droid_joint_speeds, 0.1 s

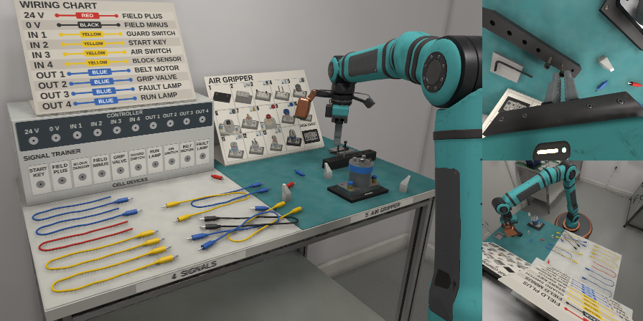R joints 2 13 90 0 78 -68, 782 -30 89, 0 0 -100, -91 41 0, 9. Base. Camera -397 497 485, 92 -17 -35, -17 -98 2

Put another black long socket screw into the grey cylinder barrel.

[0.00, -0.03, -0.18, 0.00, 0.20, 0.00, 1.00, 0.000, 0.000, 0.00]
